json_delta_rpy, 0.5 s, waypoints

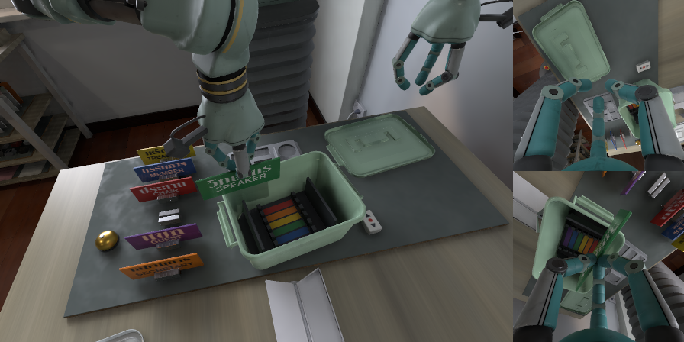R 573 -156 227, -1 -1 -100, -100 -7 1, 1, tips 0 -11 145, 6 4 144, -6 4 144. L 495 222 261, 0 0 -100, 99 12 0, 23, tips 0 20 146, 17 -10 146, -17 -10 146. Base. Camera 863 -173 554, -64 10 -76, 24 97 -7

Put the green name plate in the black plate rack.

{"right": {"position": {"x": 30.1, "y": 80.1, "z": -45.0}, "rotation": {"roll": 0.1, "pitch": -0.6, "yaw": 2.4}, "grip": 0.00, "thumb": {"thumb_x": 0.0, "thumb_y": 8.0, "thumb_z": -3.9}, "index": {"index_x": -9.0, "index_y": -6.0, "index_z": -5.9}, "middle": {"middle_x": 9.0, "middle_y": -6.0, "middle_z": -5.9}}, "left": {"thumb": {"thumb_x": 0.0, "thumb_y": -0.1, "thumb_z": -0.8}, "index": {"index_x": -0.1, "index_y": 0.0, "index_z": 0.0}, "middle": {"middle_x": 0.0, "middle_y": -0.1, "middle_z": 0.0}}, "base": {"forward": -0.1, "left": 0.0, "turn_left": 0.0}}
